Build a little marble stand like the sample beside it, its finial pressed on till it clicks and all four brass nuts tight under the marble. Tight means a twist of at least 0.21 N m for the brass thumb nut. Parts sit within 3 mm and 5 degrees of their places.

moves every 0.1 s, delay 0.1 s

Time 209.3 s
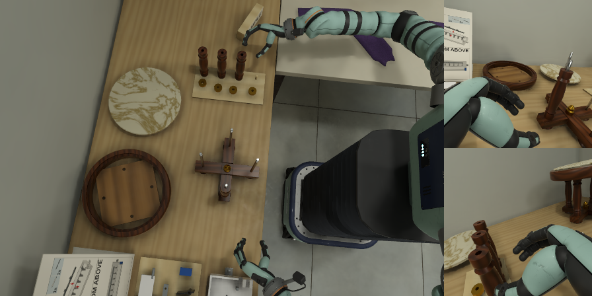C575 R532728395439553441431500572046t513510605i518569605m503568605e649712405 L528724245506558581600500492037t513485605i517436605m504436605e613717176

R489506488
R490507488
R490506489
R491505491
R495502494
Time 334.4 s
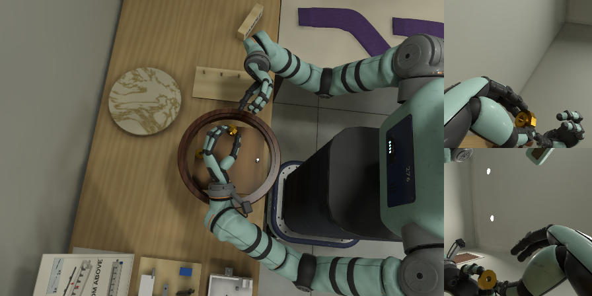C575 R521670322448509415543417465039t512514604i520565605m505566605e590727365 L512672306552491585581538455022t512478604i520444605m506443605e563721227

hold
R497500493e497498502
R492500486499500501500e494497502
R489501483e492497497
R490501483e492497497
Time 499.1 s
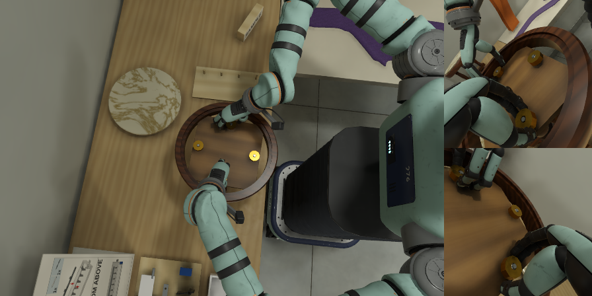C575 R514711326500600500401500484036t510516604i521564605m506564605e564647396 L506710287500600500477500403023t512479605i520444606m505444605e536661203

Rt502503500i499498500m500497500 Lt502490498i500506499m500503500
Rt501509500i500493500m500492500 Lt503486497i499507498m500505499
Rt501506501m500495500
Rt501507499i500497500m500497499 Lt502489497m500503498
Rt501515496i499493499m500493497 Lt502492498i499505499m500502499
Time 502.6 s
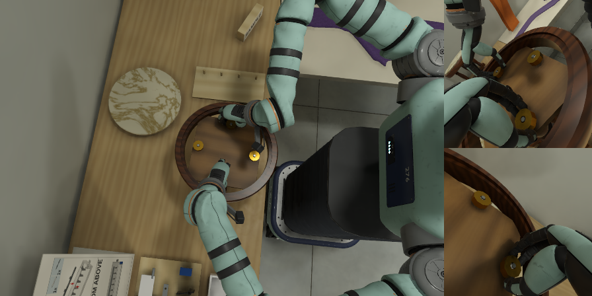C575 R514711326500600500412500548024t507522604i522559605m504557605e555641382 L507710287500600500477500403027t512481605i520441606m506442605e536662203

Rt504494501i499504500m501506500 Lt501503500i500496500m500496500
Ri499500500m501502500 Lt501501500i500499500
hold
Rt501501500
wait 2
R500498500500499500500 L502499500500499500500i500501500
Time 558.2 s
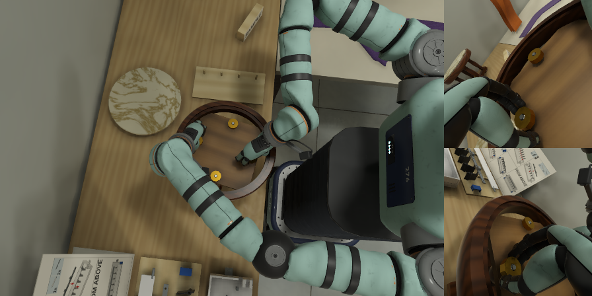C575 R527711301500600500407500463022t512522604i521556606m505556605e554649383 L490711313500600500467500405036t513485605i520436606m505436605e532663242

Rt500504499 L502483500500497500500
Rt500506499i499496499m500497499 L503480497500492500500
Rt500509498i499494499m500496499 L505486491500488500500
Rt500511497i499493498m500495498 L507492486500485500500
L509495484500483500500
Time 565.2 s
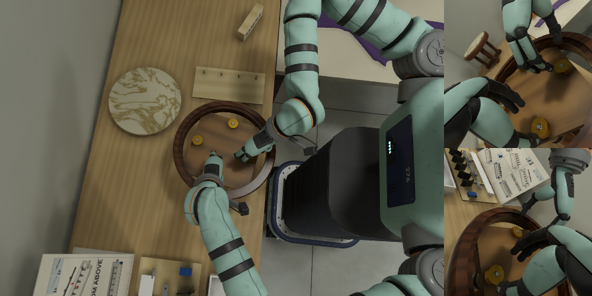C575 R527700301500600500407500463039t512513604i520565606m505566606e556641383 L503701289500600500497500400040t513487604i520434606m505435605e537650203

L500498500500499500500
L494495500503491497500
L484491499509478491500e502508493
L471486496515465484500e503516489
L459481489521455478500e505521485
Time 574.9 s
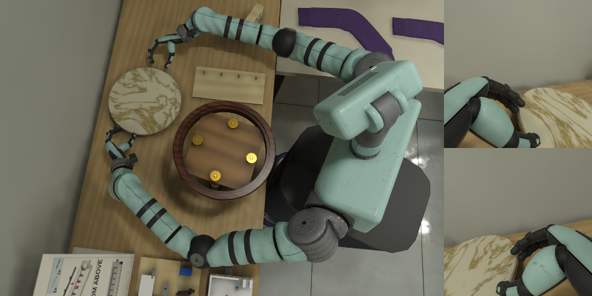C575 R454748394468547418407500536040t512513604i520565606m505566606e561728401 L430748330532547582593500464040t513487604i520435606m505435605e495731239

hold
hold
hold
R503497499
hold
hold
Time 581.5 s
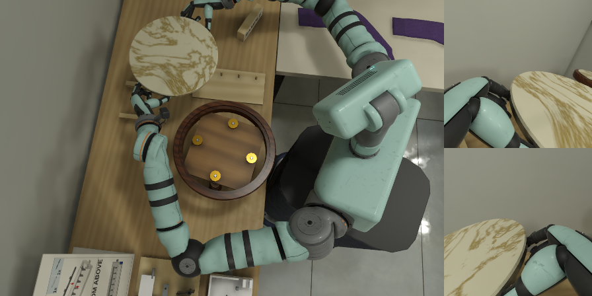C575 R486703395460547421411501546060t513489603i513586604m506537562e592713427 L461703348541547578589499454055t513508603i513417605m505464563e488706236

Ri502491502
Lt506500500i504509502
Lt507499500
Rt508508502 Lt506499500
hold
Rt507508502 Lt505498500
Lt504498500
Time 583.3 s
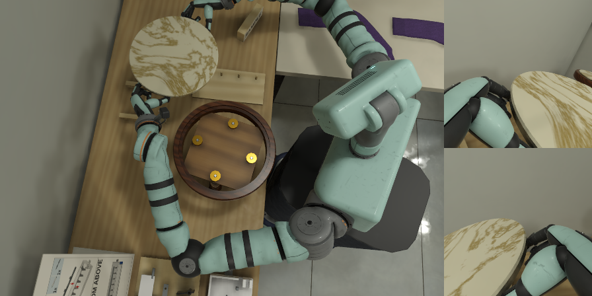C575 R485703395459547421411501546055t513491603i513581606m506537562e592713427 L461703348540547579589499455053t513507602i513419606m505464563e488706236

R502482494501500501500t506505501e498483497 L507482502501502501500e503488506
R503473494t506503500e498475494 L508473501501502502500e506481507
R503468494t506502500e497472492 L508468500e507478509
R502467494t506501500i502495501e495472492 L507467501i504506502e507476510
R500473495t506500500e495476492 L504473502e506479510
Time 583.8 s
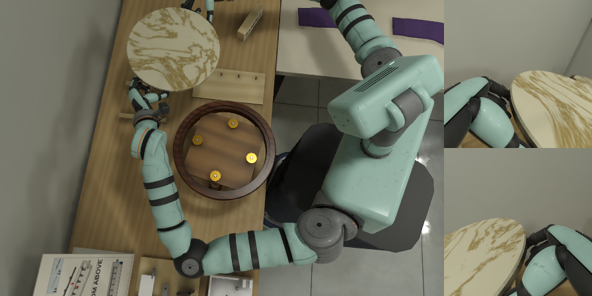C575 R486692394459547422411499546052t513494603i513580606m506537562e594702426 L462692348540547579589501454052t513507602i513420606m505464563e491698237

R499479496e496479492 L503479503e506482510
R499481496t507500500e496480492 L503480503e506483509
R500480496e496481491 L504480502e506483509
R500480495e495481491 L505480501i504506501e507484510
R500482495t507501500e495482490 L505482502500501500500i504505501e507485511
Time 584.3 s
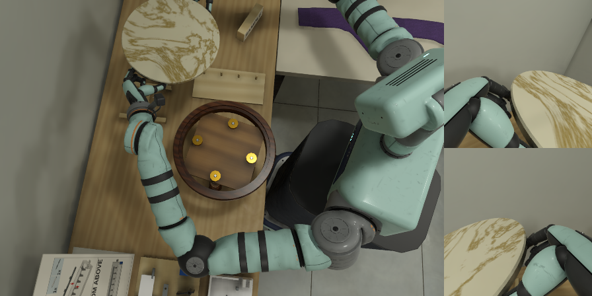C575 R486681394459547422411500546053t514492603i513579606m506537562e594690423 L461681348540547579589500454052t513507602i514420606m505464563e495687239

R499489496i502497501e495487491 L504489502i503504501e506489511
R499496496500500499500t504501500 L503497503499501500500e503497510
R499500496 L503499503e500502508
Rt503501500 Li503504501
Ri502497501 Li502504501
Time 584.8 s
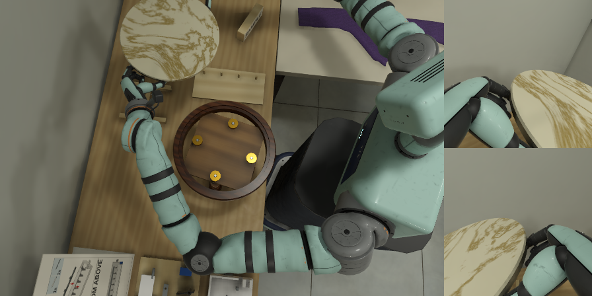C575 R485680395459547422411500546053t513493603i513579606m506537562e594685420 L461680349541547578589499454052t513507602i514419606m505464563e497683241

R502493494i502498500
Rt504502500 Li502503501
hold
Rt506501501 B499500501
Li502503500 B497500503
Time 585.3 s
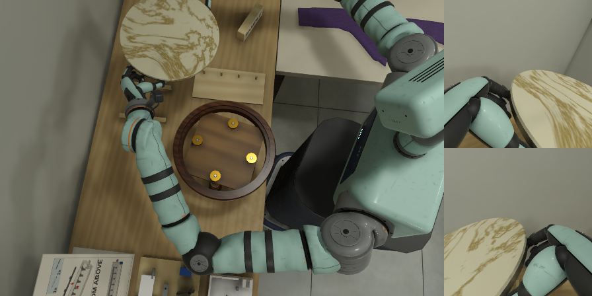C575 R485679395459547422412500547051t512494603i513579606m506537562e594685420 L461679349541547578589500454053t512506602i514418606m505464563e497683241

Rt505500501 B495499505
Rt505501500 B494499507
Rt505501499 B493499508
B492499509
Rt506501500i503497501 Li502503501 B491499510
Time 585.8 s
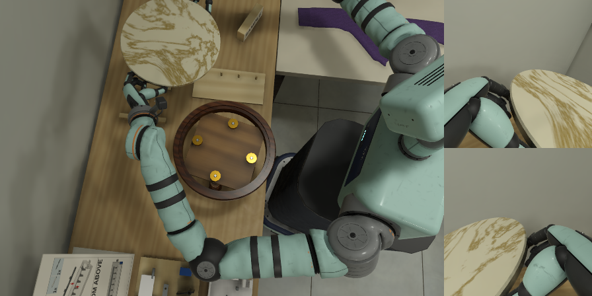C575 R486679390461547421410500544052t512494603i513579606m506537562e594685419 L463679344539547579590500456052t512506602i513420605m505464563e501683237

Rt505500500 B490499510
B490499511
Rt506500500 Li503504501 B490499511
Rt505500500 B491499510
B491499510
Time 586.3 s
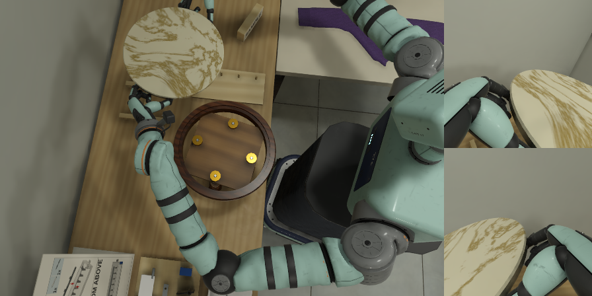C575 R487679383464547419409500541051t513494602i513578606m506537562e594685416 L466679336536547581592500460052t512506602i513420606m505464563e508683231

Ri502498501 L504495502500500500500 B492499509
Li503504501 B493499508
Li502505501 B494499507
B495499505
Ri502498500 B496500503
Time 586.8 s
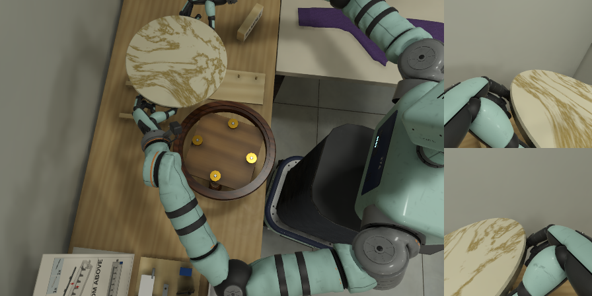C575 R488679378467547418407500538052t513494602i513579606m506537562e594685414 L469679330533547582593499463051t512506602i513421606m505464563e515683226

Rt506500500i502499500 B498500502
hold
B499500502
Rt504500500 B497500504
Rt505500501 B495499505
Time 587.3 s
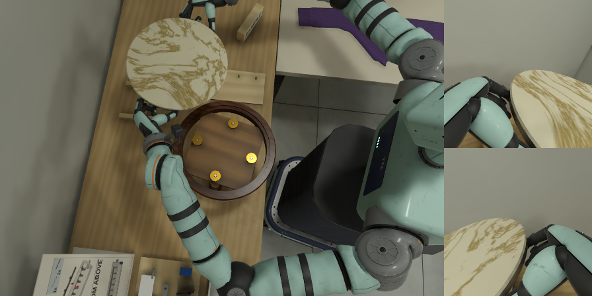C575 R488680376468547418407501537051t513494602i513578606m506537562e594685413 L469680328532547582593499464051t512506602i513421606m505464563e517683224

L506493500 B494499506
Li503505501 B493499508
Rt505501500 B492499509
B491499510
Rt506500500 B490499510
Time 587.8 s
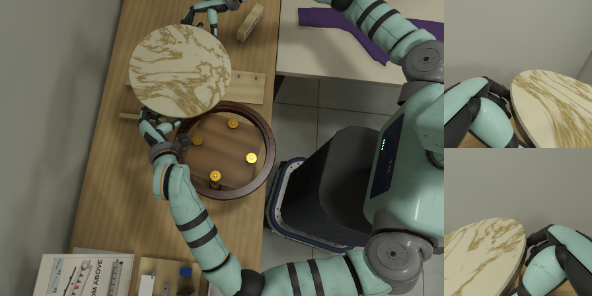C575 R490679371470547417406500534052t512493603i513579606m506537562e594685412 L472679323530547583594499467051t512506602i513422606m505464563e521683221

Rt506501500 B490499511
B490499511
B491499511
B491499510
Lt505499500 B491499509
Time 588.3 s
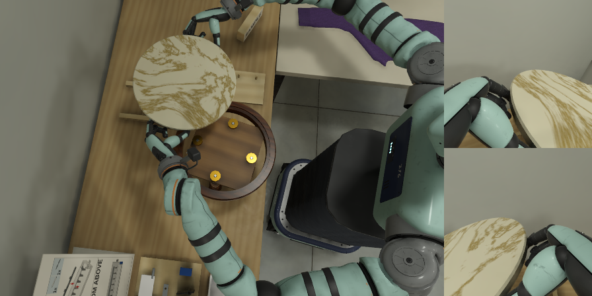C575 R491679364474547416405500530051t513494603i513579606m506537562e594685409 L476679315526547584596499471051t512506602i513422606m505464563e530683215

B493499508
B494499507
Ri502498501 Lt505500501 B495500506
B496500504
Rt505500501
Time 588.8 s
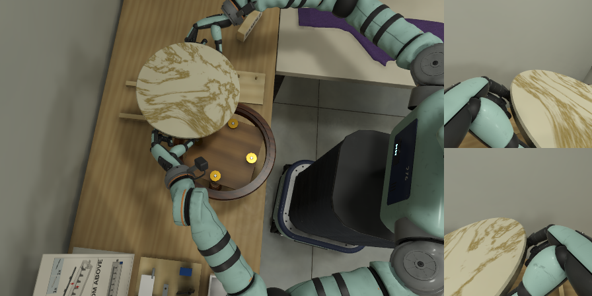C575 R493679360476547415404500527051t513494603i513579606m506537562e594685407 L479679310524547585596499473052t512507602i513422606m505464563e535683212

Lt505499500 B499500501
B499500502
Rt505501500 Lt506498500i502504501 B498499503
Ri502498500 Lt505499500 B496499504
Lt507500500 B494500506
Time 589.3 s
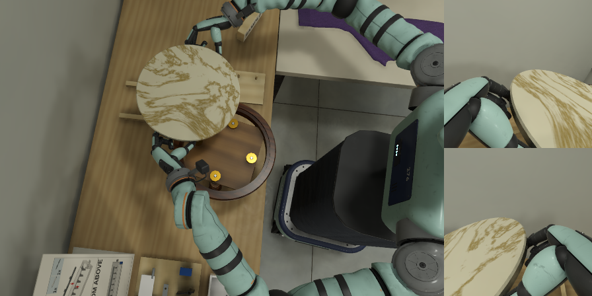C575 R493679358477547415404501527053t512493603i513580606m506537562e594685406 L479679308523547585597499474052t512507603i513422606m505464563e537683211

Lt506500500 B493499508
Rt506500500 B492499509
B491499509
B491499510
B490499511
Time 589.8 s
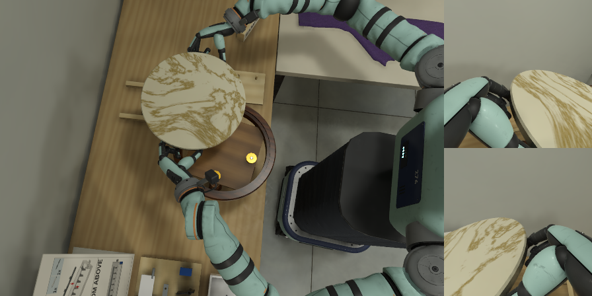C575 R495679353479547414403500523052t512493603i513579606m506537562e595685404 L483679303520547586597499477052t513507602i513422606m505464563e544683207

B490499511
Ri502498501 B490499511
B491499510
B491499509
B492499509
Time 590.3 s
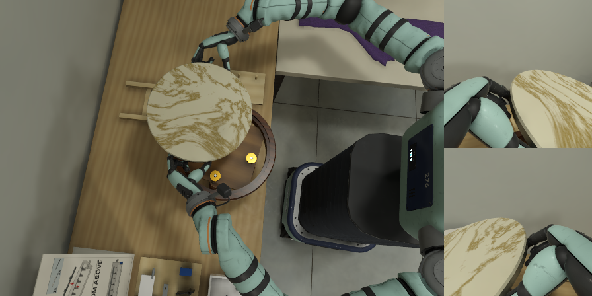C575 R498679346483547413402500519052t513493603i513579606m506537562e595685401 L488679295517547587598499481052t513507602i513422606m505464563e554683202

B493499508
Li502503501 B494499506
B496499505
B498500503
Ri502499500
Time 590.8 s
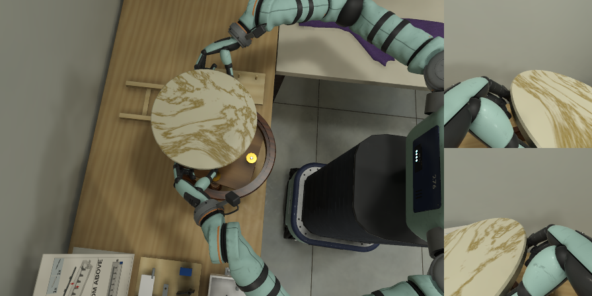C575 R500679342485547413401500517052t513493603i513579606m506537562e595685400 L491679291515547587599499484052t513507602i513421606m505464563e558683200

B498500502
B496499504
Li502503500 B494499507
B492499508
Ri502499501 Lt505499500 B492499509
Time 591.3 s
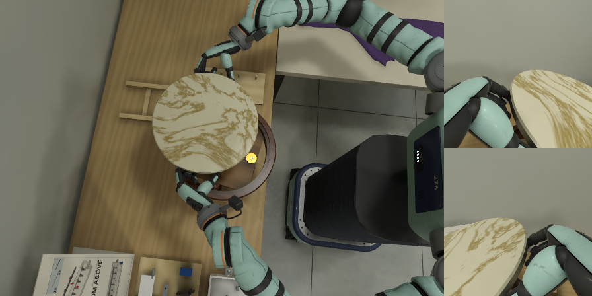C575 R501679340487547413401501515052t513493603i513579606m506537562e596685399 L493679289513547587599499485052t513507602i513421606m505464563e561683198

Li502502501 B493499508
Ri502498501 B495500505
hold
Li502503501
Ri502498500
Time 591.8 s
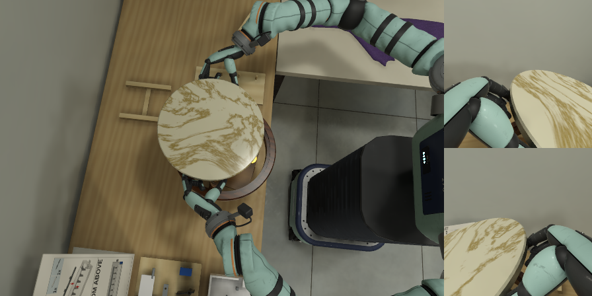C575 R502679336488547412401500513053t513493603i513580606m506537562e596685398 L496679285512547588599499487052t513507602i513421606m505464563e566683196

hold
Ri502499500
hold
hold
Li502503500
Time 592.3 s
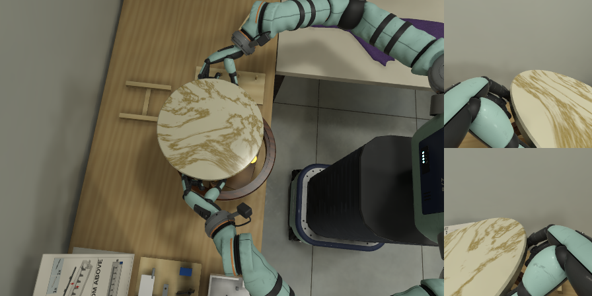C575 R503679336488547412401500513052t513493603i513579606m506537562e596685398 L496679285512547588599499487052t513507602i513421606m505464563e566683196

Li502502500
hold
Ri502499501
Li502502501
Ri502498501
hold
hold
Ri502498500
Ri502499500
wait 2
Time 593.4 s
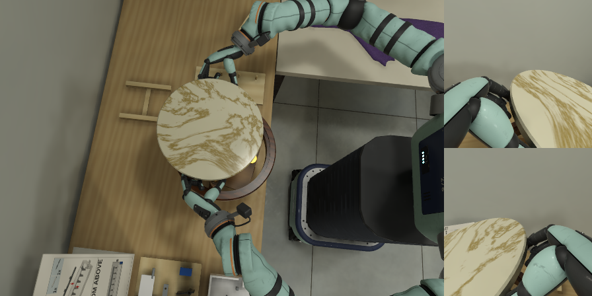C575 R502679336488547412401500513052t513493603i513579606m506537562e596685398 L495679285512547588599499487052t513506602i513420606m505464563e566683196

Li503503501
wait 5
Ri502499501
Li502502500
hold
hold
Ri502498500 Li502502501
hold
Rt505500500i502499500
Li502503501
hold
hold
hold
Lt505500500
Li503502500
hold
Li502502500
Ri502499501
Li502501501
Li502502501
hold
hold
Ri503499500
hold
Ri502500500
Rt505501500
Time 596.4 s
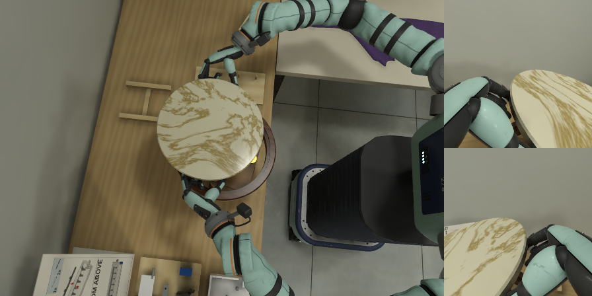C575 R502679336488547412401500513052t512494602i513580606m506537562e596685398 L495679285512547588599499487052t513507602i513421606m505464563e566683196

hold
hold
Ri502500500
hold
hold
Li502502501
hold
hold
Ri502500500
Li502502500
hold
Ri502500500 Li502501500
Lt504500500
Ri502499500
Ri502499501
Li502501501
Ri502499501 Li502502501
hold
hold
Rt505500500
Li503502500
Li503501500
Ri502499500
hold
Ri502500500
Li502501501
hold
Li502502501
Ri501500500
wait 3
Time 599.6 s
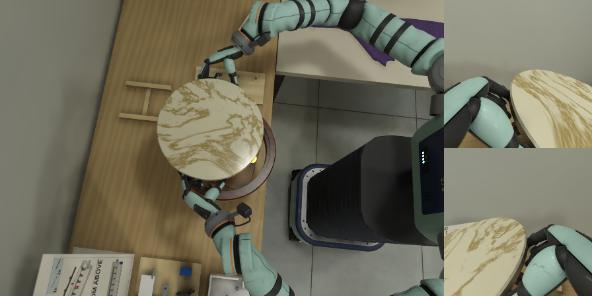C575 R502679336488547412401500513052t512494602i513579606m506537562e596685398 L495679285512547588599499487052t512507602i513420606m505464563e566683196

Ri502499500 Li502502500
hold
Li503501500
Ri502500501
R506501499i502500501 L506500504
R511510502500501500500i502499501 L510510508500501501500
R515517505 L513517511500502501500i502501501
R517521507500501500500 L514520512500502500500i502502501
R517522507500502500500 L515522512500502500500
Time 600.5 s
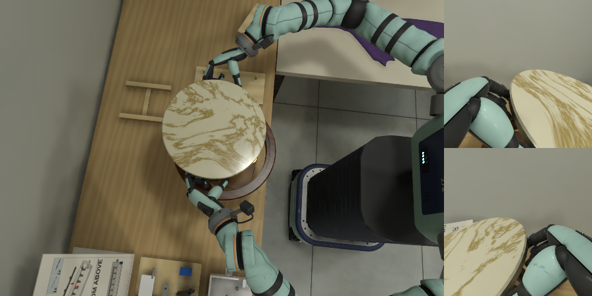C575 R506685338487547412401500515052t512494602i513580606m506537562e600688400 L498685288513547587599500486052t512507602i513420606m505464563e567686196

R517522506 L515522512500502501500
R517522506501501500500i502499500 L515522512500502501500
R516522506501501500500 L514522511500502500500
R512519504i502500500 L512519509500502500500
R507515501 L508515506
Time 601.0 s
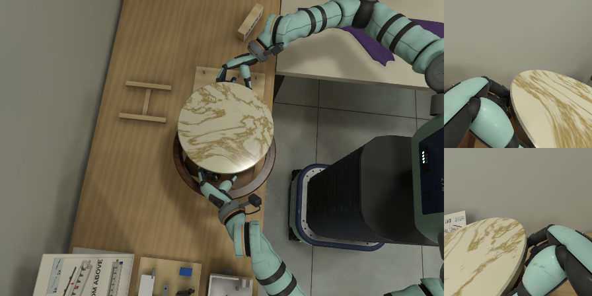C575 R513700344484547413402500518052t512493602i513579606m506537562e611695405 L504700293515547587599500483052t512507602i513420606m505464563e569695196

R504510499 L504510503
R503506498i503500500 L503506501i502501500
R503504499 L503503499
R503502500 L503502498
R503502501 L502502497
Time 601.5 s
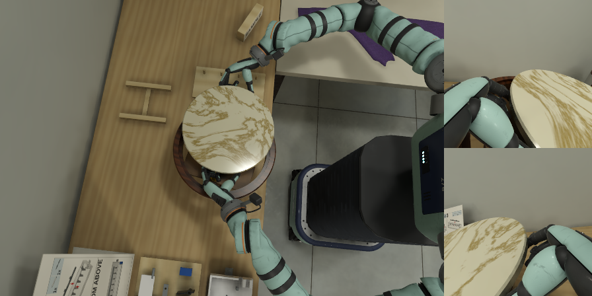C575 R515707345484547413402500518052t513494602i514579606m506537562e614699405 L505707294516547587598499482052t512507602i513421606m505464563e571699197

R502502502i501499500 L502502495
R502502503 L502502495
R503502502 L501501495i501501501
R504500506i501499501 L501499494t504499501
R504498512t503500500i501498501 L500495490
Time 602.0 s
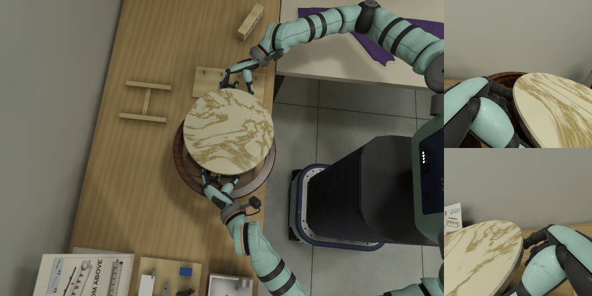C575 R515711347485547413402500518052t515494602i514579605m506537562e615701405 L505710293516547587598500482052t514507602i514421606m505464563e572701196

R504499515t501500500i499503500 L499491484
R504499515t497497501i498509498 L498487478t502500500
R503495513503500500500t495496501i498510498 L497486475t500501500i499496499
R503491508507500499500t496497501i499507498 L496486473499500501500t497503501i499491498
R503487503509500498500 L497490472495500501500t496504501i498490498
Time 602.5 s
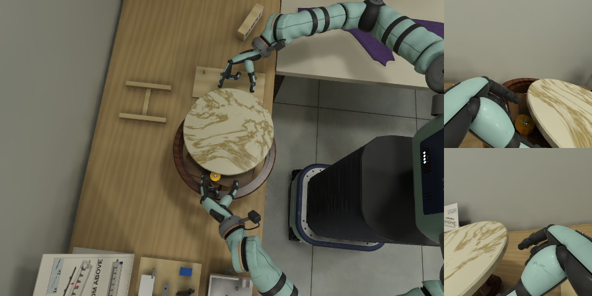C575 R517710354485548414402500518058t515491603i513586605m506537562e618700407 L504706283516547587598500482051t517506603i515421607m505464563e574698191

R503485500511500498500i500501500 L497494471491500501500i499493498
R501488497509500499500 L498503478492500502500
R500493493504500499500 L500514489495500501500
R500496493 L501517499
R500497497501500500500 L502512506
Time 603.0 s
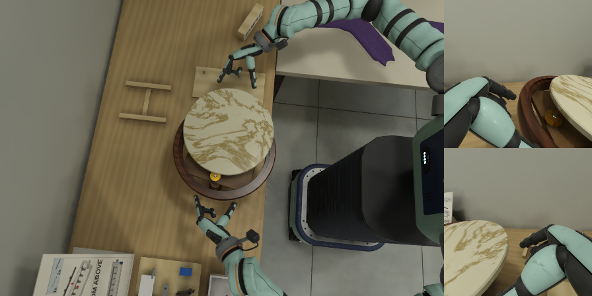C575 R518705354486561422402500518061t513490603i513589604m506537562e616692409 L502707271515557581598500482060t513510603i513411604m505464563e576695185

L503505506
R502498500
hold
hold
hold
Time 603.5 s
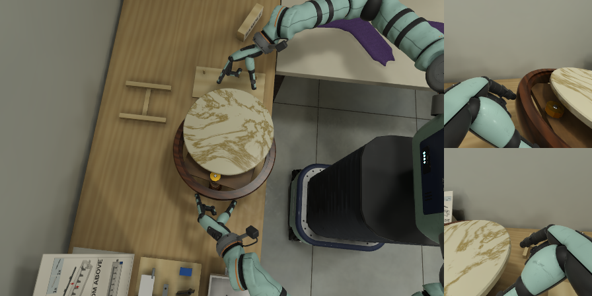C575 R517705354486562423402500518061t513490603i513589604m506537562e615691409 L503711273515557581598500482060t513510603i513411604m505464563e576697186

hold
hold
R501498499 L501499499
hold
L501498499
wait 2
R500498494
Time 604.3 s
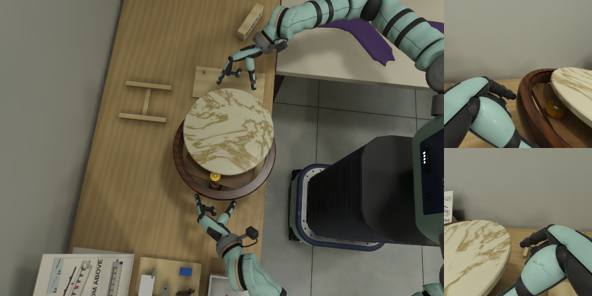C575 R517705353486562423402500518061t513490603i513589604m506537562e615691409 L502711273515557581598500482060t513510603i513411604m505464563e576697186

R499498488
R499498486
R499498485
R499498486
R499499485
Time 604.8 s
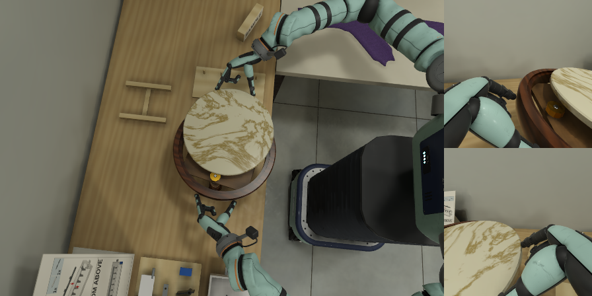C575 R516705348486562423402500518062t511488603i512590603m506537562e613692408 L502711273515557581598500482060t513510603i513411604m505464563e576697186

R498499483t503501501
R498499482
R498499484
R499499486
R500499488t502503501i501498501
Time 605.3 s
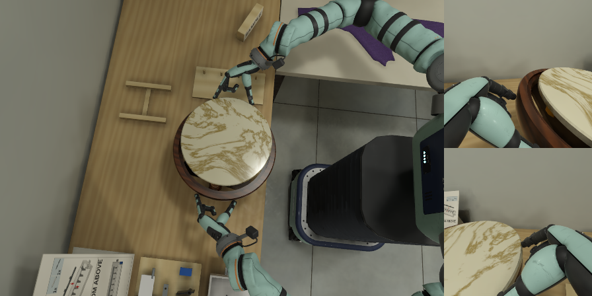C575 R515705341486562423402500518064t512487602i512591603m506537562e609692405 L502711273515557581598500482060t513510603i513411604m505464563e576697186

R500499490i501497501
R499498492t502503501
R500498492
R501499492t504505502
Ri503496502
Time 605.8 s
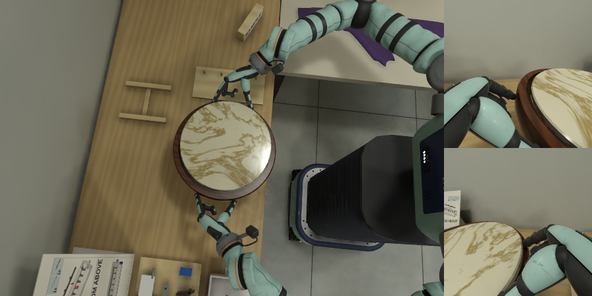C575 R514705338486562423402500518063t511488602i512590603m506537562e607693404 L503711273515557581598500482060t513510603i513411604m505464563e576697186

R500499494t502502501i502499501
Ri501500500
Rt500499500
hold
hold
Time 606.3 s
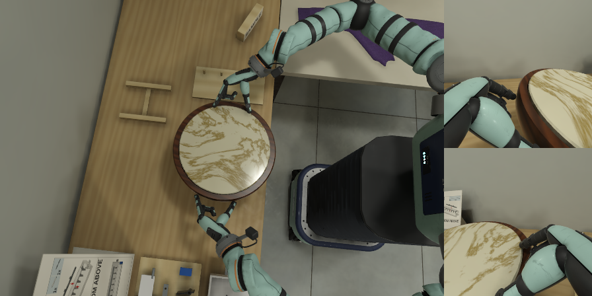C575 R514705336486562423402500518060t513490603i513587605m506537562e606693403 L502711272515557581598500482060t513510603i513411604m505464563e576697186

R502499498
R501499496i499503499
Ri499504499
hold
Rt500501500
Ri500502499
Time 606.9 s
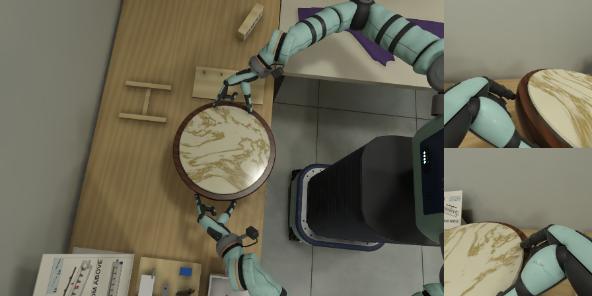C575 R514705336486562423402500518061t512489603i512589604m506537562e606693403 L503711273515557581598500482060t513510603i513411604m505464563e576697186

R501498500 L501498498
R502494504i501502499 L500494494
R503489510 L499489489
R504482516i500502499 L498483483
R505476520 L498477478
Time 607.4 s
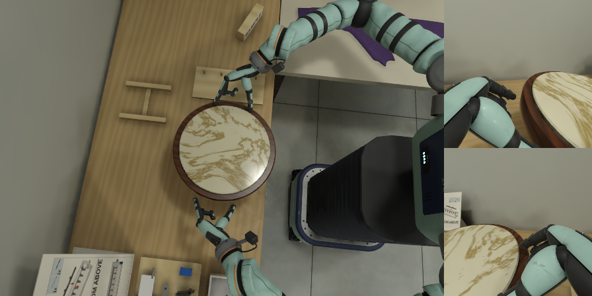C575 R514702339486562423402500518060t512490603i513587604m506537562e607692404 L502708269515557581598500482060t513510603i513411604m505464563e576695185

R506471523i500502499 L498473476
R506471523 L497472475
R505475520 L497476478
R503481515i500503499 L498482484
R502489508 L499490492
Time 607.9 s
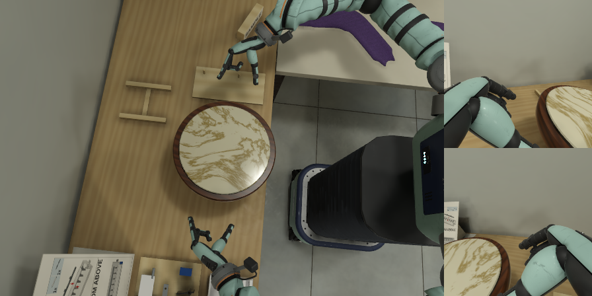C575 R517689351486562423402500518059t512490603i513586605m506537562e611683409 L500695256515557581598500482060t513510603i513411604m505464563e578688179

L501496498
R501498500
hold
hold
hold
